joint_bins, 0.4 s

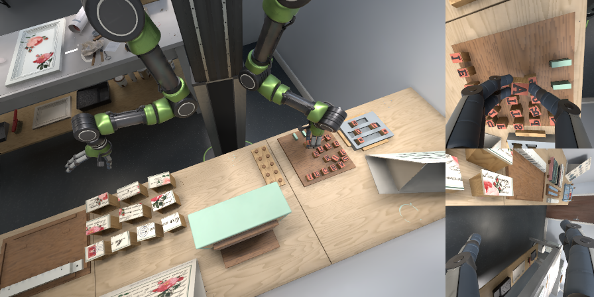R joints 70 -15 125 0 -100 0, 217 -595 1082, 26 -72 -65, 22 -61 76, 126, tips 0 -75 146, 12 74 147, -12 74 147. L joints 44 -23 112 -23 -109 -54, 209 375 931, 16 -4 -99, -98 9 -17, 23, tips 0 21 145, 12 -19 146, -12 -19 146. Torso joints 828. Base. Camera 611 -22 1799, -46 -2 -89, 15 98 -10

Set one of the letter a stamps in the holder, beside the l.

128 128 128 128 128 128 255 128 128 128 128 128 128 128 128 128 157 134 125 150 128 158 18 128 128 128 128 128 128 128 128 128 128 128 128 128
